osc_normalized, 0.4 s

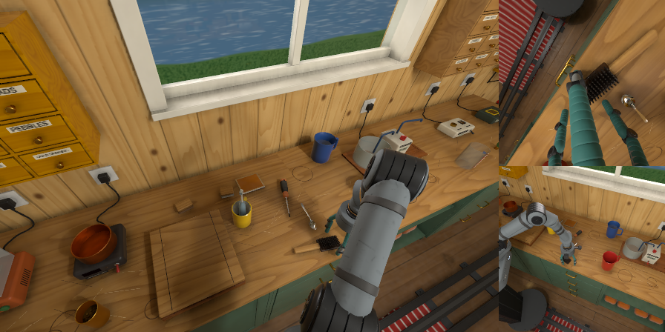R 532 148 23, 1 0 -100, -71 70 -1, 92. Base. Camera 7 214 838, 58 39 -71, 56 -83 0

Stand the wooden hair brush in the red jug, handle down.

[0.001, -0.001, -0.031, 0.000, 0.000, 0.000, 0.28, 0.000, 0.000, 0.000]
